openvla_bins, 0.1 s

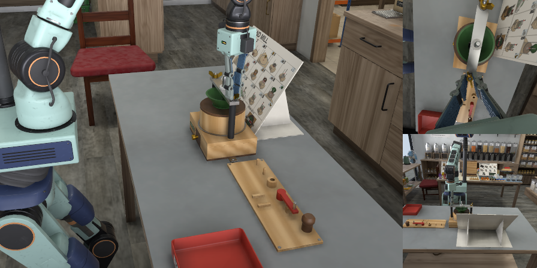R 92 -125 1252, -2 87 49, 76 -31 58, 17. Base. Camera 1521, 2 -87 -49

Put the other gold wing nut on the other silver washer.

128 128 128 127 165 148 0 128 128 128
